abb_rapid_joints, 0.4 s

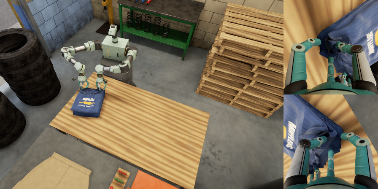R joints 99 49 -101 115 -130 84 34, 540 -221 87, 38 7 -92, -91 -17 -39, 48, tips 0 -21 147, 33 19 147, -32 19 147. L joints 104 6 -106 103 -131 96 81, 503 -28 88, 38 8 -92, 91 17 39, 49, tips 0 21 147, 33 -19 146, -33 -19 147. Torso joints 279. Base. Camera 1592 646 1604, -60 -11 -80, -24 97 4
T_ROB_R: MoveAbsJ [98.9,49.1,-101.5,114.5,-130.5,83.5,34.4], vmax, fine, tool0;
T_ROB_R: g_MoveTo 48.4;
T_ROB_R: Set_thumb [0.0,-21.2,146.7];
T_ROB_R: Set_index [32.9,19.1,147.2];
T_ROB_R: Set_middle [-32.2,19.0,146.7];
T_ROB_L: MoveAbsJ [104.1,5.8,-106.0,103.4,-130.8,95.9,81.2], vmax, fine, tool0;
T_ROB_L: g_MoveTo 48.5;
T_ROB_L: Set_thumb [0.0,21.4,146.7];
T_ROB_L: Set_index [32.6,-19.1,146.5];
T_ROB_L: Set_middle [-32.5,-18.8,146.5];
Set_torso [278.6];
Set_base [0.0,0.0,0.0];

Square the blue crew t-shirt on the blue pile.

T_ROB_R: MoveAbsJ [98.0,49.5,-101.1,115.2,-133.4,81.9,36.3], vmax, fine, tool0;
T_ROB_R: g_MoveTo 47.7;
T_ROB_R: Set_thumb [0.0,-20.5,146.8];
T_ROB_R: Set_index [32.9,19.4,146.6];
T_ROB_R: Set_middle [-32.2,18.8,146.7];
T_ROB_L: MoveAbsJ [104.4,5.5,-107.0,104.0,-133.1,95.7,82.6], vmax, fine, tool0;
T_ROB_L: Set_thumb [0.0,21.1,146.6];
T_ROB_L: Set_index [32.3,-19.3,146.4];
T_ROB_L: Set_middle [-33.0,-18.9,146.5];
Set_base [0.0,-0.1,0.0];
